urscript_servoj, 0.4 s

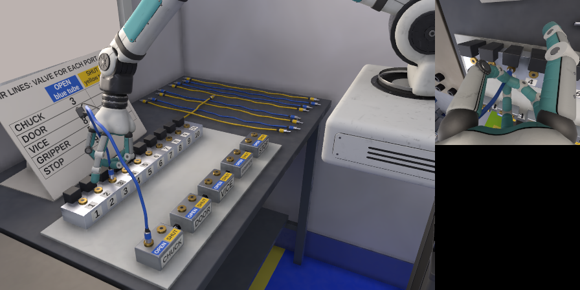R joints -9 58 80 26 42 129, 676 167 946, 0 30 -96, -76 -62 -19, 0, tips 0 -7 132, 89 -29 145, 3 4 130, -7 8 133, -89 -29 145. Torso joints 841. Base. Camera 56 757 1442, 42 -77 -47, -88 -47 -1
servoj([-0.1488, 1.0157, 1.3906, 0.4502, 0.7373, 2.2448])
rq_move(255)
set_thumb([0.000, -0.007, 0.132])
set_index([0.089, -0.029, 0.145])
set_middle([0.003, 0.004, 0.130])
set_ring([-0.007, 0.008, 0.133])
set_little([-0.089, -0.029, 0.145])
set_torso([0.841])
set_base([0.000, 0.000, 0.0000])

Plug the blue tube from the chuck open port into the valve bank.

servoj([-0.1489, 1.0466, 1.3774, 0.4537, 0.7247, 2.2377])
set_thumb([0.000, 0.008, 0.118])
set_middle([-0.004, -0.005, 0.121])
set_ring([0.004, -0.005, 0.120])
set_little([-0.090, -0.029, 0.145])
set_base([0.000, 0.000, -0.0005])
